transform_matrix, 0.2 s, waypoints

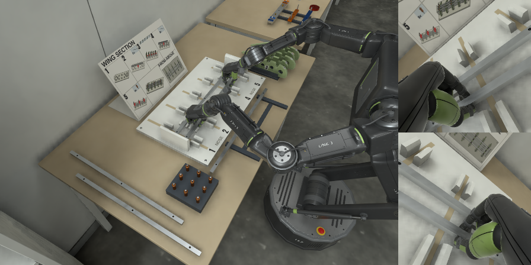R 639 -74 15, 1 0 -100, 99 -10 1, 3, tips 16 34 125, 17 59 126, 7 45 63, -10 43 56, -22 42 51. L 667 234 16, 2 1 -100, -100 9 -2, 3, tips 16 -34 125, 16 -59 126, 6 -45 62, -10 -43 56, -22 -42 51. Base. Camera 343 897 884, 26 -56 -78, -90 -43 0
right matrix: 0.104 0.994 0.013 0.639 0.995 -0.104 0.004 -0.074 0.005 0.012 -1.000 0.015; gripper: 0.003; thumb: 0.016 0.034 0.125; index: 0.017 0.059 0.126; middle: 0.007 0.045 0.063; ring: -0.010 0.043 0.056; little: -0.022 0.042 0.051
left matrix: -0.089 -0.996 0.020 0.667 -0.996 0.090 0.009 0.234 -0.011 -0.020 -1.000 0.016; gripper: 0.003; thumb: 0.016 -0.034 0.125; index: 0.016 -0.059 0.126; middle: 0.006 -0.045 0.062; ring: -0.010 -0.043 0.056; little: -0.022 -0.042 0.051
base: 0.000 0.000 0.000

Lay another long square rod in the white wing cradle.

right matrix: 0.105 0.994 0.010 0.639 0.994 -0.105 0.002 -0.075 0.003 0.010 -1.000 0.013; gripper: 0.007; thumb: 0.016 0.030 0.124; index: 0.016 0.063 0.125; ring: -0.011 0.042 0.056; little: -0.021 0.042 0.051
left matrix: -0.088 -0.996 0.019 0.667 -0.996 0.088 0.010 0.234 -0.012 -0.018 -1.000 0.016; gripper: 0.008; thumb: 0.016 -0.030 0.125; index: 0.015 -0.063 0.125; little: -0.022 -0.042 0.050
